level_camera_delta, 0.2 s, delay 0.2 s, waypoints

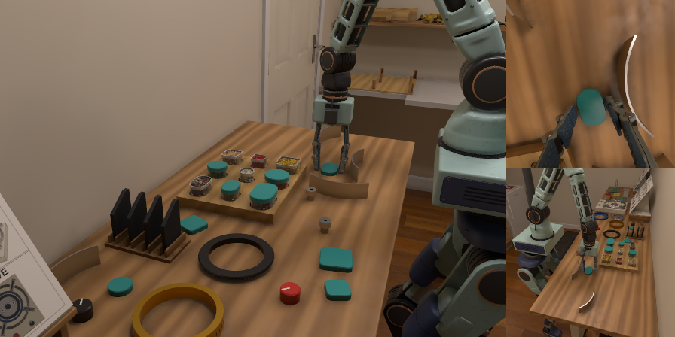R 210 474 1100, 0 100 0, 95 0 -31, 54. Base. Camera 496, 0 41 91, 100 0 0

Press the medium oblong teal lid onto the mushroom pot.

R500500500500500500459 B500500500
